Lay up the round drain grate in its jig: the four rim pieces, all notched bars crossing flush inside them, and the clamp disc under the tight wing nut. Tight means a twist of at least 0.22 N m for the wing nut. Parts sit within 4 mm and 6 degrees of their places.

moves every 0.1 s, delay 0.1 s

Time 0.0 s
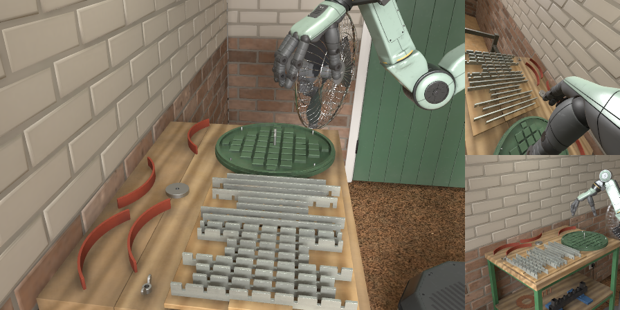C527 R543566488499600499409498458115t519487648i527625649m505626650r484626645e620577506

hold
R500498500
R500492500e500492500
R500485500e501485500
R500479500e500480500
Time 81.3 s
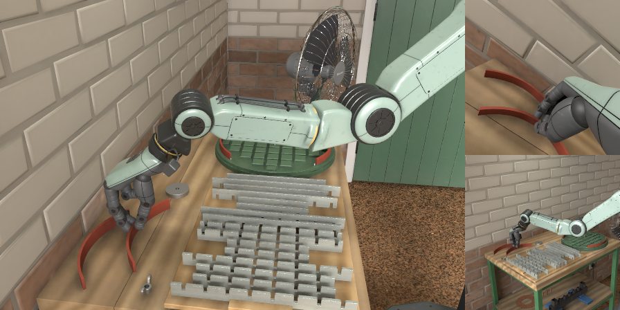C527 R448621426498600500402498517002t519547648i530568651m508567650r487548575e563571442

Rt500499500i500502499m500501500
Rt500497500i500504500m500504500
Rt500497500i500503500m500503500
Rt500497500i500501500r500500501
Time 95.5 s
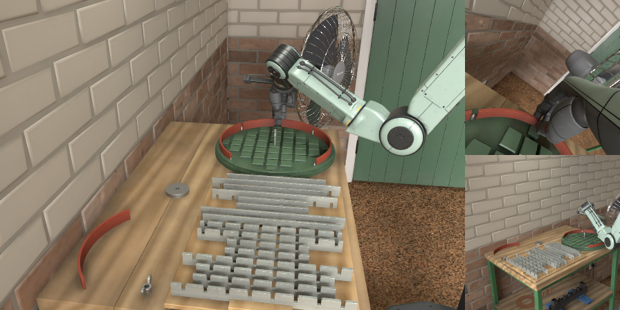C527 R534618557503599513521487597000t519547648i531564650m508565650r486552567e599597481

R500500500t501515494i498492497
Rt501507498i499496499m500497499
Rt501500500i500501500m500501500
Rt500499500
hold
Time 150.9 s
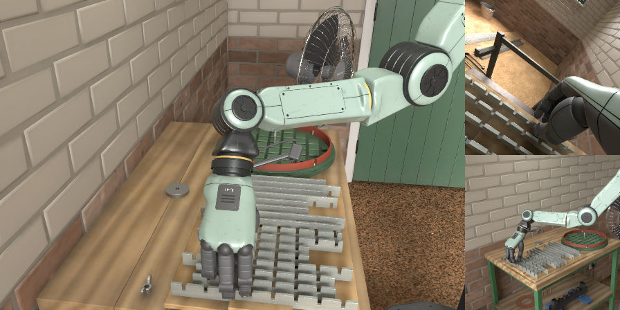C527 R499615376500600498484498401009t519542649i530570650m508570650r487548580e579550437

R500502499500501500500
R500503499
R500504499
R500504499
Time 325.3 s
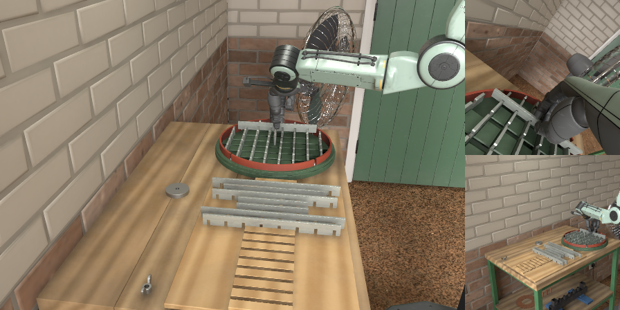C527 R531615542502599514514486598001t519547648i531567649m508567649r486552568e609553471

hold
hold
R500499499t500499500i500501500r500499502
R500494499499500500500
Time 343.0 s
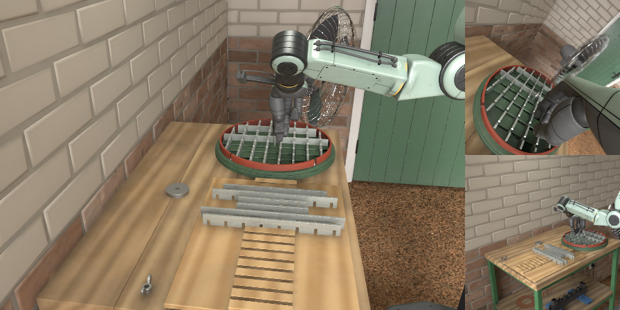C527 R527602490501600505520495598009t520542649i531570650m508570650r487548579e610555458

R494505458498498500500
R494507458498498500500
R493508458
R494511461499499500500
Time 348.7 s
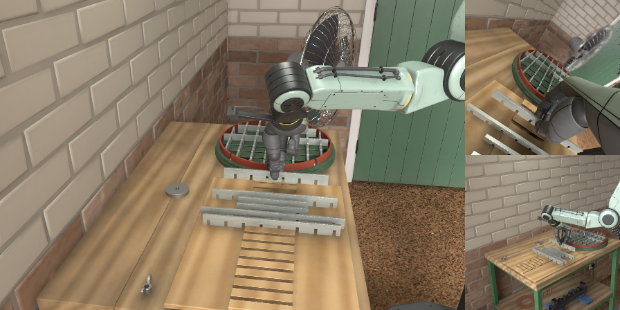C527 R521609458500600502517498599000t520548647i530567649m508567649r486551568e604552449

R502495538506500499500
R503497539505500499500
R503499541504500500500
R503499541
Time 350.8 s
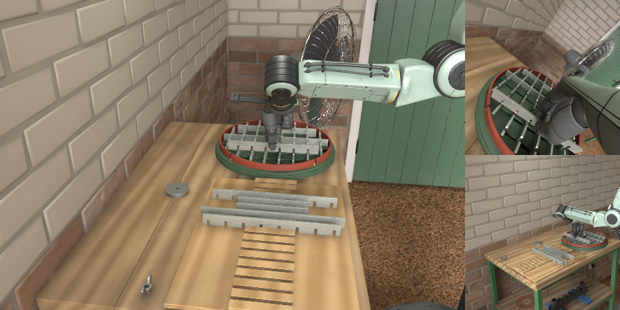C527 R524611497502599513516487598000t519548647i530566649m508567648r486551568e608554459

R500503500
R500504500
R500503500
R500503500
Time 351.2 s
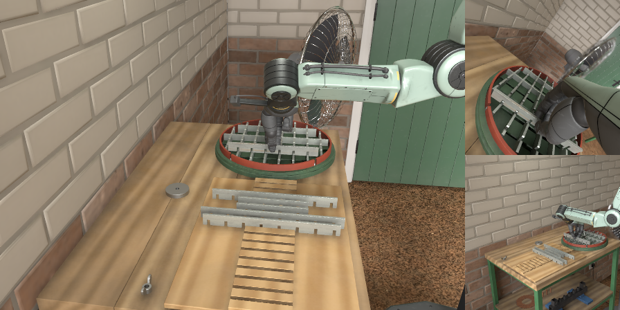C527 R524613497502599513516486598000t519548647i530566649m508567649r486551568e608554459

R500502501
R500502501
R500502500
hold
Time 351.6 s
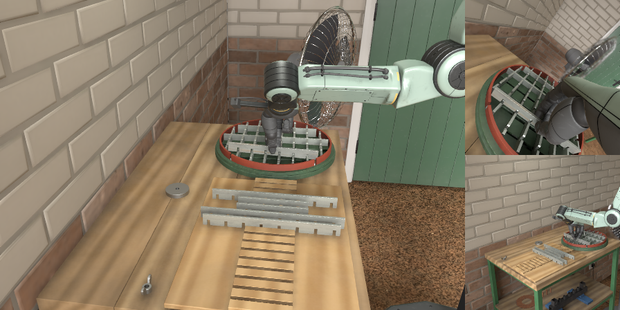C527 R524614497501599513516487598000t519548647i530566649m508567649r486551568e608554459

R500501500
hold
R500499500
Rt501516494i499491497m499491495
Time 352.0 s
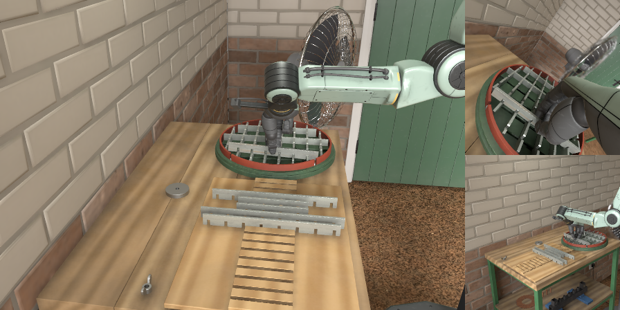C527 R524614497501599513516486598000t519548647i530566649m508567649r486551568e608554459

R499500500
hold
hold
hold
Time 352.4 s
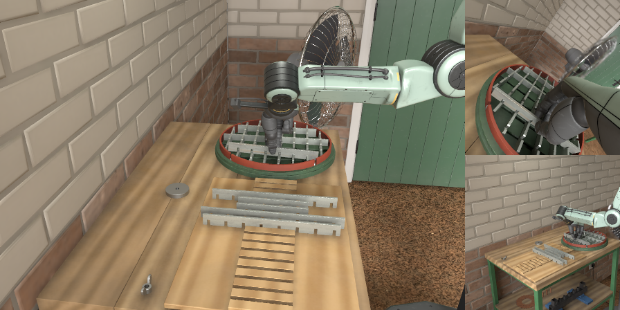C527 R524614497501599513516487598000t519548647i530566649m507567648r486551568e608554459

hold
R500500500500501500500
hold
hold
hold
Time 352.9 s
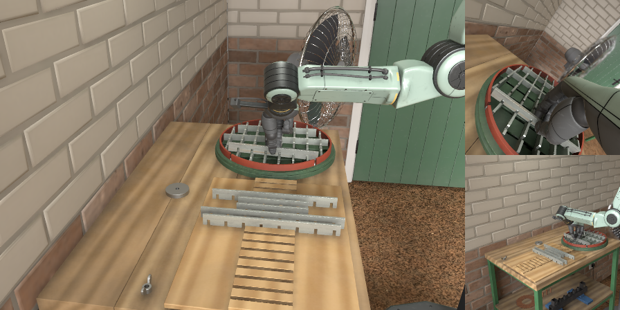C527 R524614497501599513517487598000t519548647i530566649m507567648r486551568e608554459

R499500499
hold
hold
hold
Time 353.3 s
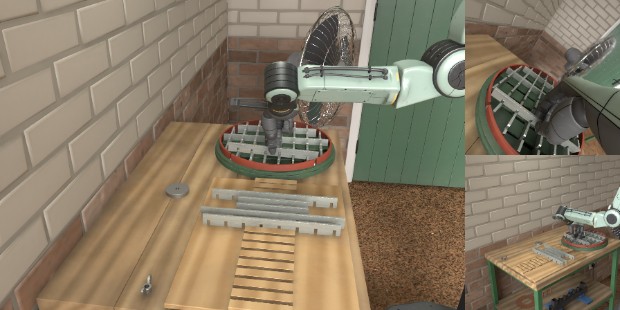C527 R524614497501599514517486598000t519548647i530566649m507567648r486551568e607554459

R499500500500501500500
hold
R500500500
hold
hold
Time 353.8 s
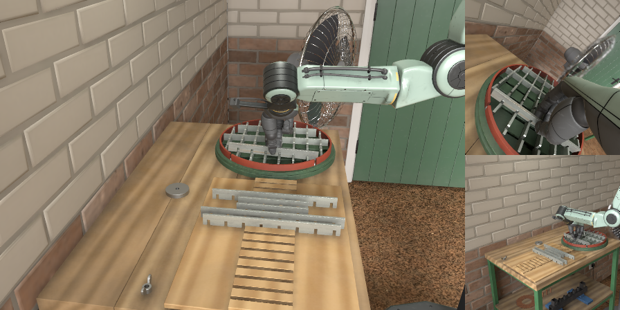C527 R524614497501599514518486598000t519548647i530566649m507567648r486551568e607554459

R500500500500501500500
hold
hold
hold
R501499500
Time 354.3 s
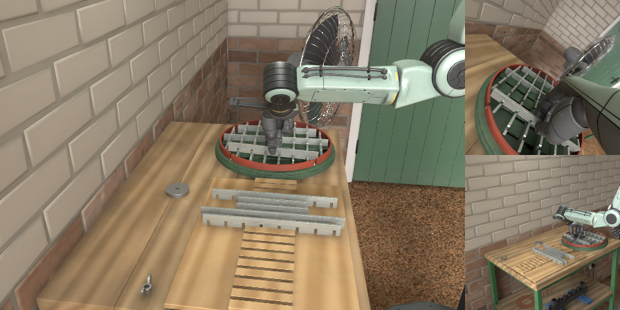C527 R524614497501599514518486597000t519548647i530566649m507567648r486551568e607554459

hold
hold
R501500500
hold
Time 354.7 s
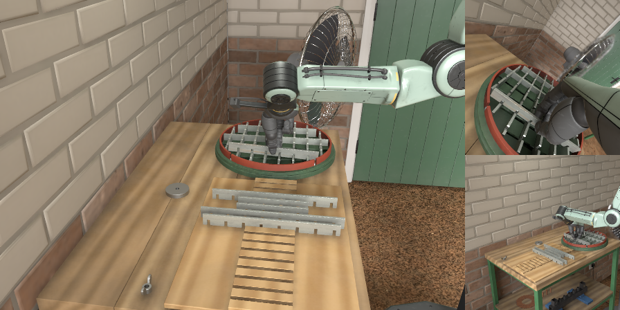C527 R524614497501599514518486597000t519548647i530566649m507567648r486551568e607554459

hold
R501499500499500499500
hold
R500500499500500499500
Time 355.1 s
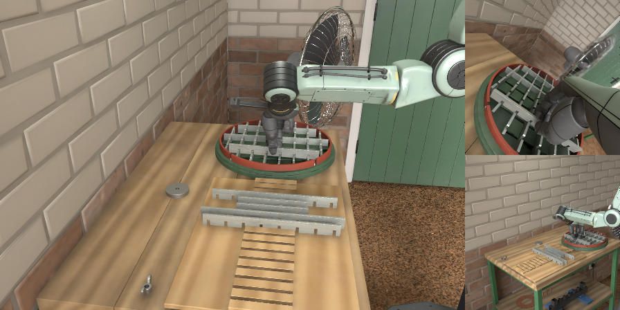C527 R524614497502599513518487597000t519548647i530566649m507567648r486551568e607554459

hold
R500500500500500499500
R500500501500500498500
hold
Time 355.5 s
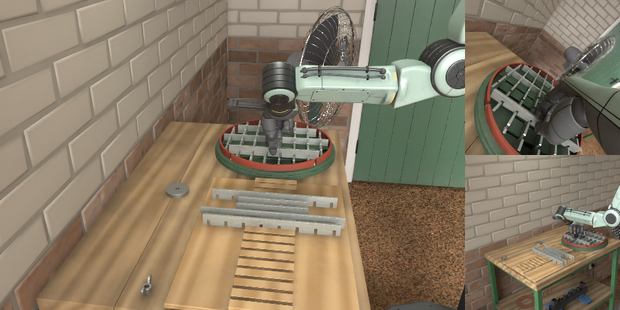C527 R524615497503599513518487597000t519548647i530566649m507567648r486551568e606554459

R499499500499501498500
hold
R499500500500500499500
hold
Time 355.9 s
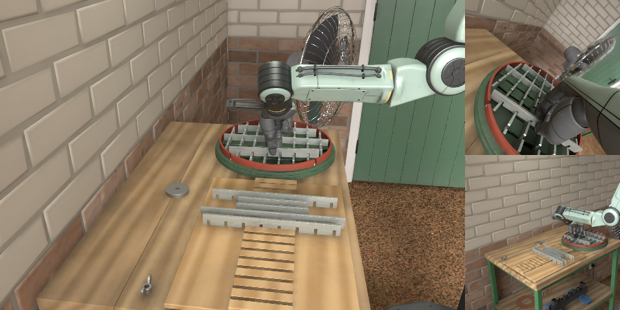C527 R524615497506599512518487597000t519547647i530566649m507567648r486551568e604553459

R499499501
hold
hold
hold
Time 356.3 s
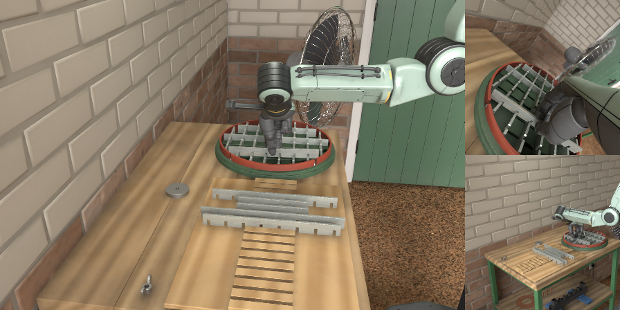C527 R524615497506599512518487597000t519547647i530566649m507567648r486551568e604553459

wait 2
R501500499501500501500
hold
R501499500501499501500
R500499500501499501500t503516494i498490496m500491496
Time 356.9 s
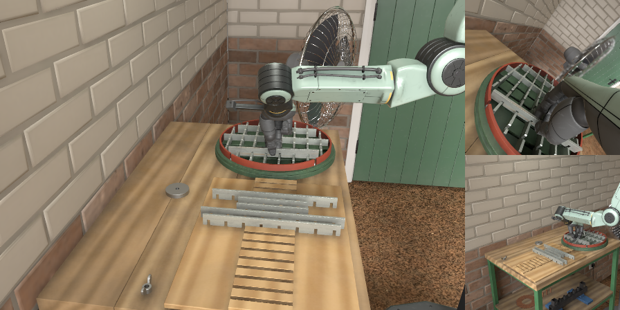C527 R524615497505599513518486597000t519547647i530566649m507567648r486551568e604553459

hold
R500500500500500501500
hold
R501499500
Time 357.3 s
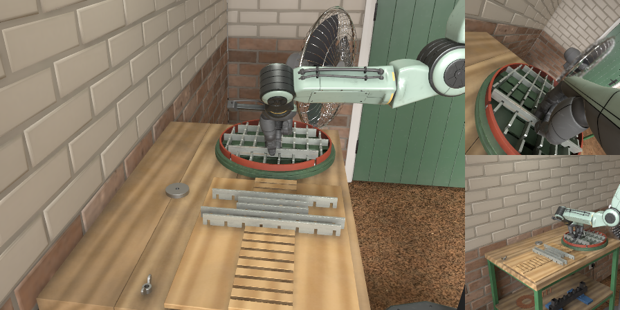C527 R524615497504599514518486597000t519547647i530566649m508566648r486551568e605553459

hold
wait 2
R500500500t501508497i499495498m500496498
Rt500501500i500499500m500499500
Rt500499500i500501500m500501500
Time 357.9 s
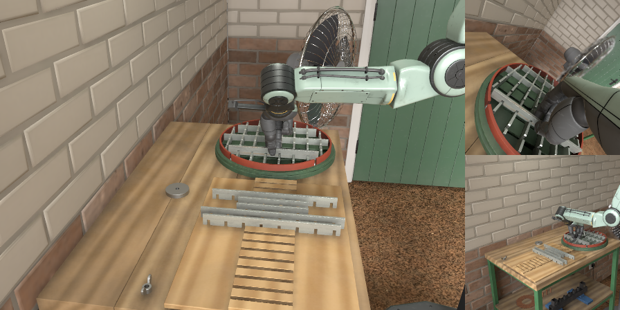C527 R524615497504599514518486597000t519547647i530566649m508566648r486551568e606553459

hold
hold
Rt500499500i500501500r500498504
Rt500498501i500502501m500502501r500497507
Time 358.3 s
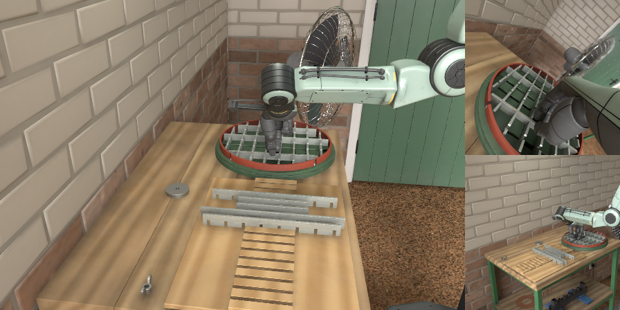C527 R524615497503599514518486597002t519546647i530567649m508567648r486551568e606553459

Rt500497501r500497508
Ri501502501r500499507
R500497499500500501500
R500492499499500501500
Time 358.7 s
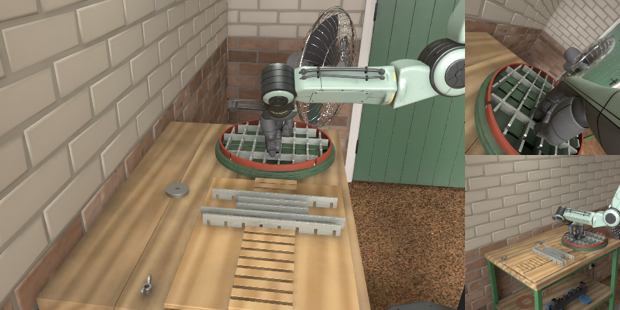C527 R524615497503599514518486597007t519543648i530569650m508569649r487548577e606553459

R500487495498500501500r500500501
R499485490496500501500
R499488479495500501500r500500501
R499493467495499501500
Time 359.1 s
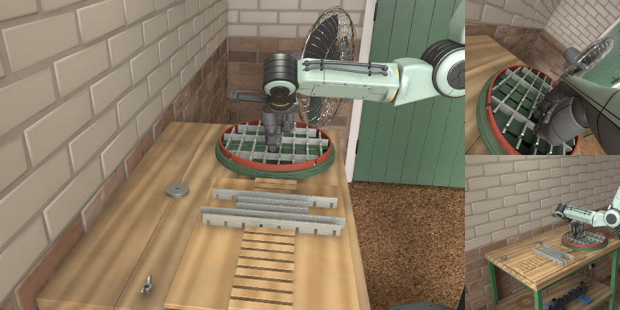C527 R524611496502599512518488598007t519543648i531569650m508569649r487548579e607554459

R499497459496499500500
R498498458497500500500
R497499460497500500500
R497500462497499500500
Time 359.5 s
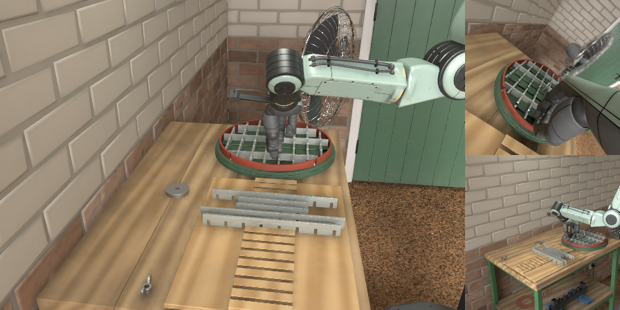C527 R523608478500600505517495598007t519543648i531569650m508569649r487548580e607554455

R497501462
R496501461498500500500
R495502463
R495505467
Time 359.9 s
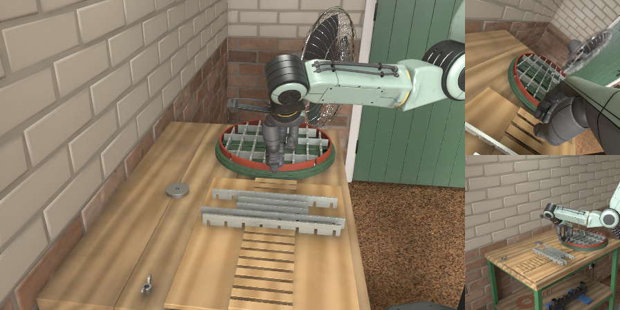C527 R522608463500600503516497599007t519543648i531569650m508569649r487548580e604552450

R497509476
R498512486
R500513495
R501510499
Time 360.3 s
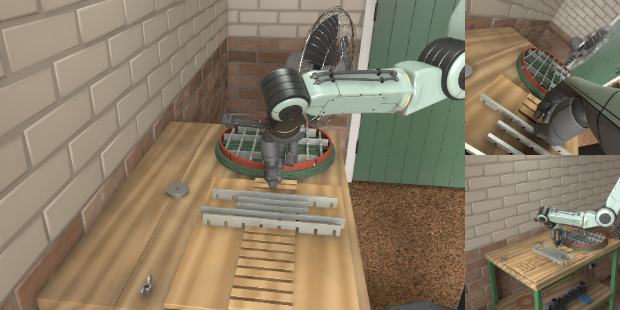C527 R520612450500600502517498599007t519543648i531569650m508569649r487548580e600550445

R500506500
R500503500
hold
hold
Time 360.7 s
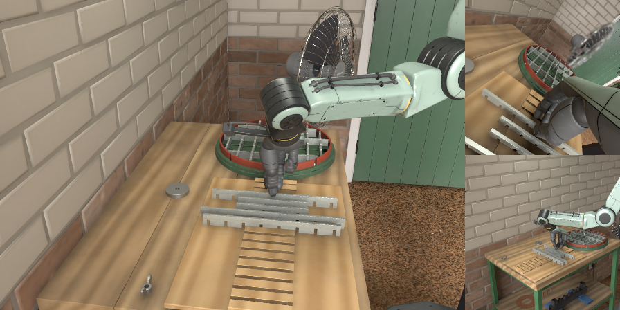C527 R520615450500600502517498599007t519543648i531569650m508569649r487548580e600550445

hold
R500500501
R501501501
R501502501
R501502500
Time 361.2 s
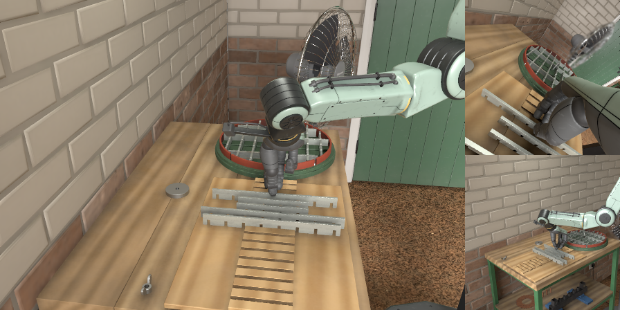C527 R520615450500600501517499599007t519543648i531569650m508569649r487548580e600550446

R501502500
R501503500
R501504500
R500504500
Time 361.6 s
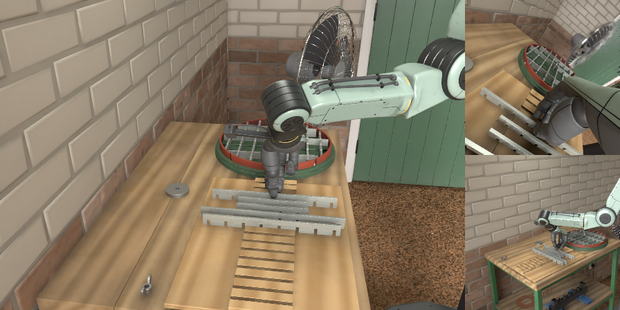C527 R520616450500600502517499599007t519543648i531569650m508569649r487548580e600550446

R500504500
R500503500
R500503500
R500502500
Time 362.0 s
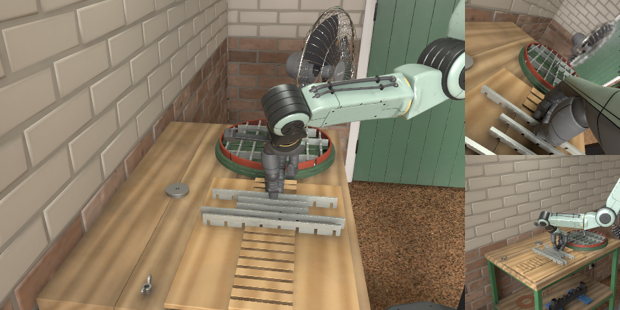C527 R520618450500600501517499599008t519543648i531569650m508569649r487548580e600550446

R500501500
R500501500
hold
hold
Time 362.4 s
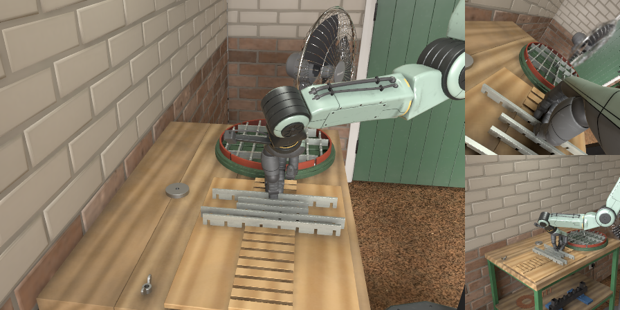C527 R520619450500600502517499599008t519543648i531569650m508569649r487548580e600550446

hold
R499501499i500499499m500501500
Rt501504499i499497499m500499500r500500499
R500501498t501511497i499494498m500495498r500501497
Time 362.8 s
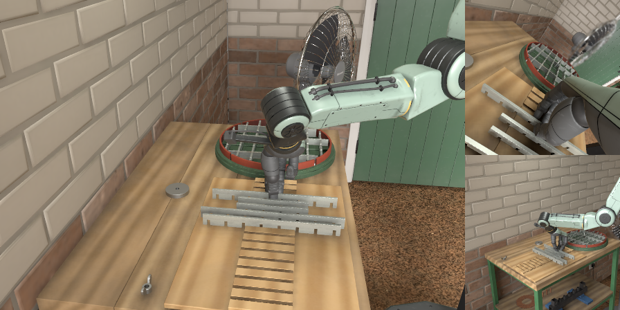C527 R520619450500600502517499599008t519543648i531569650m508569649r487548580e600550445

R500501498t502518493i498491497m500492496r500500496
Rt502519493i498490497m500492496r500500496
Rr500500497
Ri498490496r500500497
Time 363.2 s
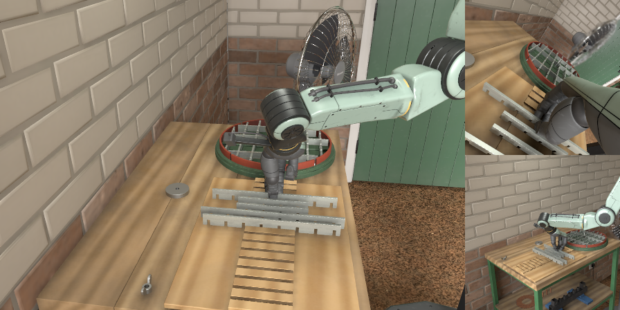C527 R520619449500600502517498599000t520548647i530567649m508567648r487548576e600550445

Rm499492497r500501497
Rr500501497
Rr500501497
hold
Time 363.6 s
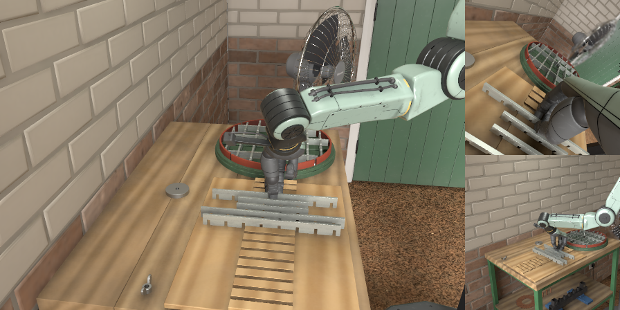C527 R520619449500600502517498599000t520548647i530566649m508567649r486549571e600550445

Rr500501497
hold
R500500499
R500499499
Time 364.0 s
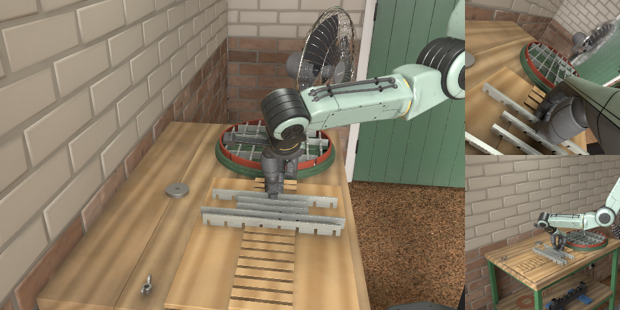C527 R520619449500600502517498599000t520548647i530566649m508567649r486550568e600550445

R500497499
R500494500
R500491500
R500490500
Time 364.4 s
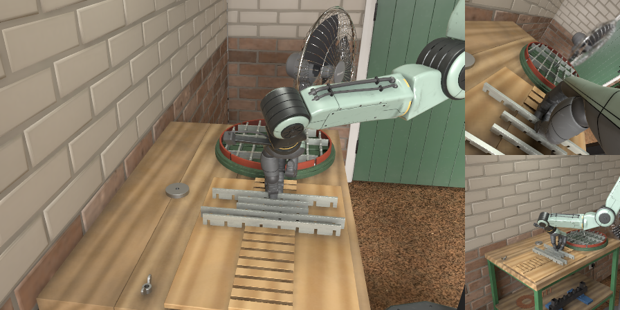C527 R520618449500600502517498599000t520548647i530566649m508567649r486551568e600550445

R500488500
R500486502
R500480508
R501477516
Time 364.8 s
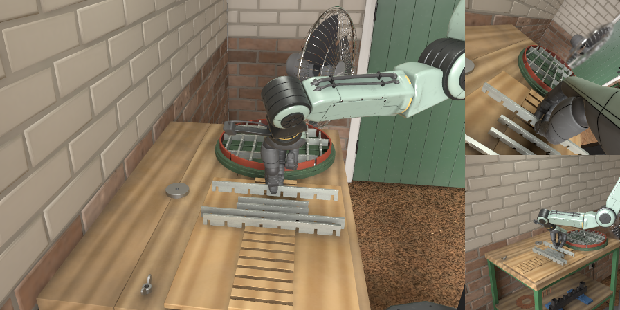C527 R520613449500600502517499599000t520548647i530566649m508567649r486551568e601550445

R503479528501500500500
R505484539503500500500
R505489543503500499500
R505493544503499499500
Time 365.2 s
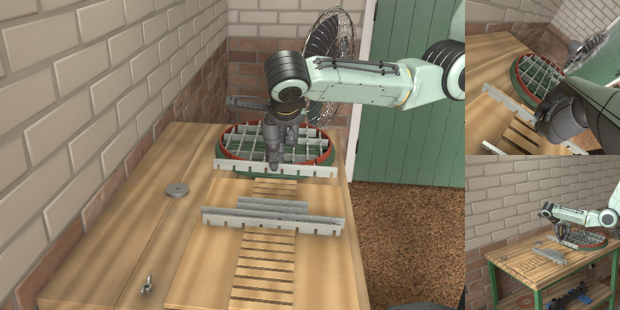C527 R521605458500600502516498599000t520548647i530566649m508567649r486551568e604552450

R505494545503499500500
R505494547504500500500
R505495547
R505495546503500500500
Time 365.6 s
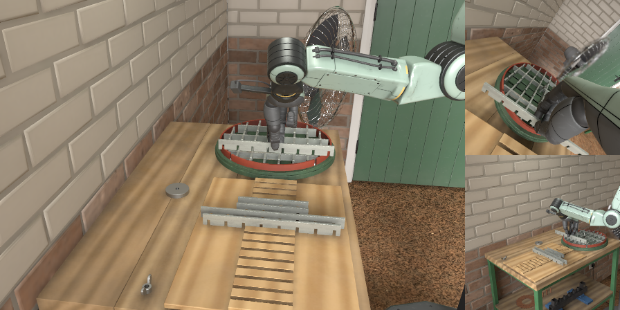C527 R524602481501600507516493599000t520548647i530566649m508567649r486551568e608554455

R504497547503500500500
R503498548503500500500
R504499548503500500500
R505500547
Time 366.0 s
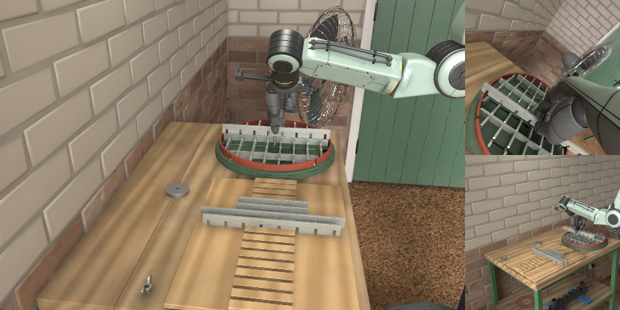C527 R525601500501600509516491598000t520548647i530566649m508567649r486551568e609554461

R505501546
R505502544502500501500
R505506538
R504512531
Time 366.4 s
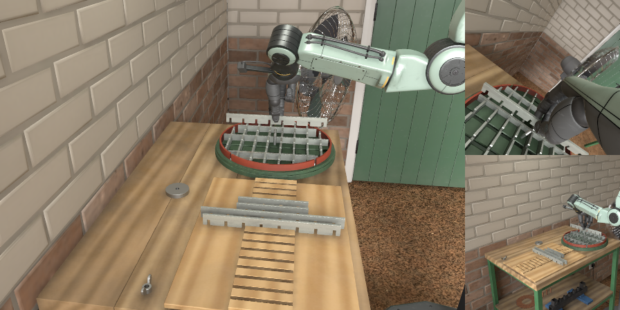C527 R528602523501599511515489598000t520548647i530566649m508567649r486551568e610554466

R503516519501500500500
R502517509
R500514502
R499510500
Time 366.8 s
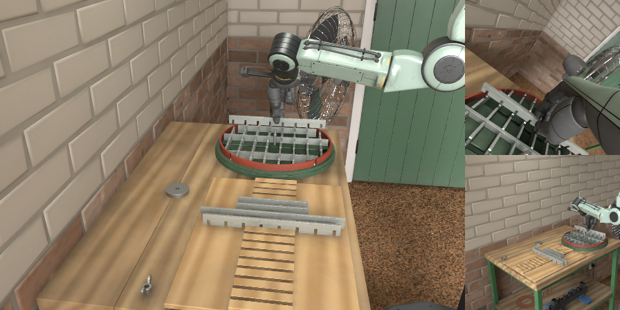C527 R530608533502599511515488598000t520548647i530566649m508567649r486551568e609554469

hold
R500501499
hold
R500499500
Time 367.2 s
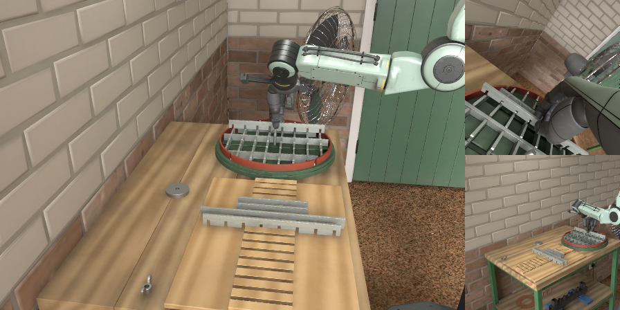C527 R529611533501599512515488598000t520548647i530566649m508567649r486551568e609554469

Rt502516494m499491495r500501500
hold
R500499499501501500500
hold
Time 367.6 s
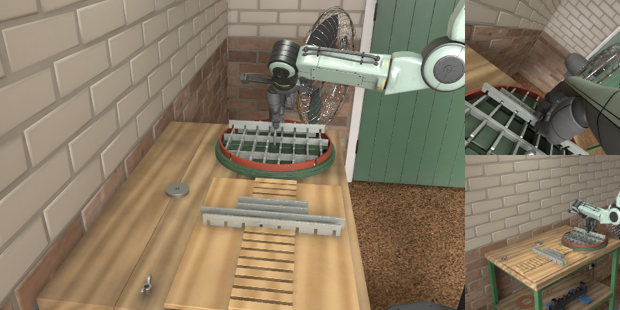C527 R529611533501599512515488598000t520548647i530566649m508566649r486551567e609554469

R500499499501501499500
hold
R499500499
hold
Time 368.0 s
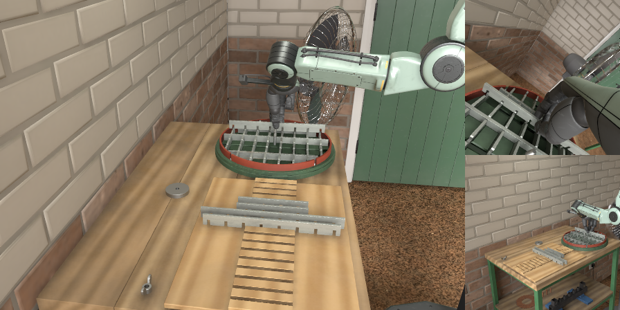C527 R529611532502599514517486598000t520548647i530566649m508566648r486551568e609554469

hold
hold
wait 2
R501499500500500501500
R501499500500499501500
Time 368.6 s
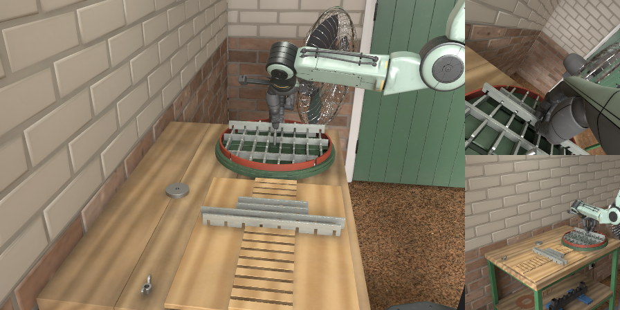C527 R529611532502599513517486598000t520548647i530566649m508566648r486551568e608554469

R501499500500499501500
hold
hold
hold
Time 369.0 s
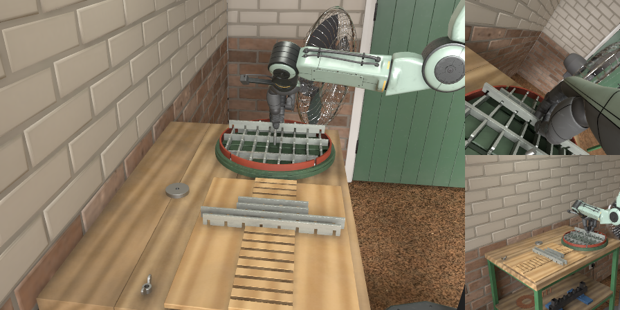C527 R529611532501599513516487598000t520548647i530566649m508566648r486551568e610554468

hold
R500500499
R500501499
R501502499500499500500
R501502499
